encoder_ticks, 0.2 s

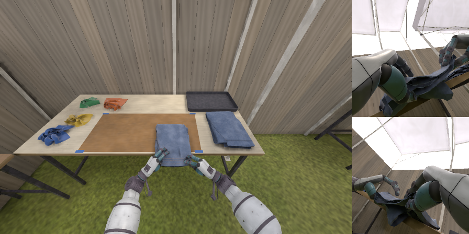R joints -1 31 -24 96 -19 44 45, 482 -75 841, 54 77 -34, 20 28 94, 0, tips 19 45 155, 33 64 155, 5 67 156. L joints -5 3 1 92 131 -53 -124, 529 66 834, 71 -64 -27, -20 18 -96, 41, tips 22 -26 154, 30 -86 155, 6 -88 154. Torso joints 564. Base. Head 0 42. Camera 117 0 1551, 74 0 -67, 0 -100 0
2032,2406,1773,3137,1830,2554,2555,0,19,45,155,33,64,155,5,67,156,1988,2086,2054,3097,3538,1450,643,41,22,-26,154,30,-86,155,6,-88,154,564,0,0,2048,2047,2525

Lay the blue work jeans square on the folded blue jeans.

2032,2406,1774,3137,1830,2554,2555,0,24,78,142,28,44,146,6,55,150,1985,2086,2055,3096,3539,1447,641,31,22,-31,154,30,-80,155,6,-83,154,564,0,0,2048,2047,2524
